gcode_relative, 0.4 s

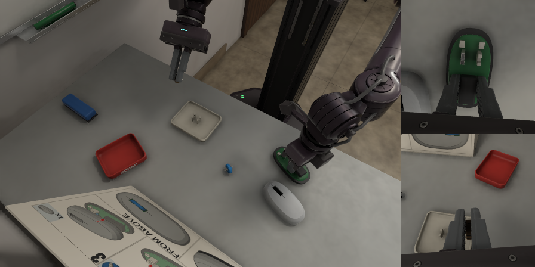R 463 -80 144, 71 29 -64, 38 -93 0, 7. L 398 266 24, 0 -1 -100, -96 28 0, 21. Camera 749 275 595, -38 -37 -85, -68 73 -1

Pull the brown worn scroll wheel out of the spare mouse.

T1 G91 G1 X0.0 Y0.0 Z0.0 A0.0 B0.0 C0.0 S0.0
T2 G91 G1 X-0.2 Y0.1 Z-0.7 A-0.1 B-0.4 C0.0 S32.0
